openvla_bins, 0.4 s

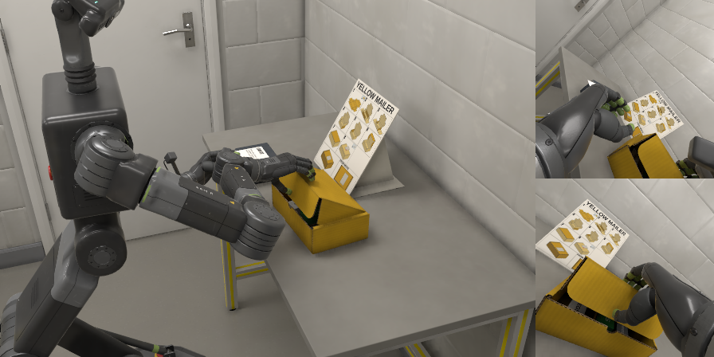R 80 9 1668, 55 57 61, 73 -68 -3, 54, tips 15 13 125, 21 82 125, 4 82 125, -12 81 121, -28 79 109. L -90 -51 1756, 99 -12 5, 11 55 -83, 24, tips 15 -27 125, 21 -67 126, 4 -66 125, -13 -67 121, -27 -68 110. Base. Camera 1802, -3 -86 -51

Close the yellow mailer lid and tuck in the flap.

128 131 128 133 134 118 99 128 128 128 128 125 128 129 127 128 128 127 128 128 128 128 128 128 128 128 128 128 64 128 128 128 128 128 128 128 128 128 128 128 128 128 128 128 128 128 128
